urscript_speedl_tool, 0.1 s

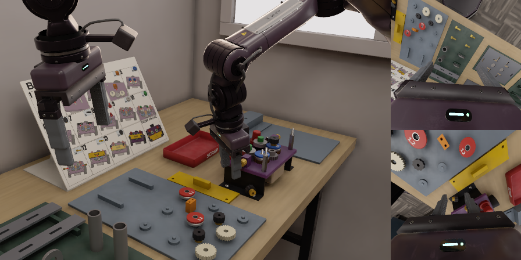R 101 450 868, 12 97 20, -43 -13 90, 42. L -155 238 548, 11 99 9, -22 12 -97, 110. Base. Camera 541, 1 38 93, 100 -3 0

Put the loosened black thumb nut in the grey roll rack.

speedl(in_tool([-0.049, -0.046, 0.051, -0.19, -0.46, -1.33]), a=5) # right
rq_move(157) # right
speedl(in_tool([0.003, -0.003, -0.001, 0.00, 0.00, 0.00]), a=5) # left
rq_move(0) # left
set_base([0.000, 0.000, 0.00])
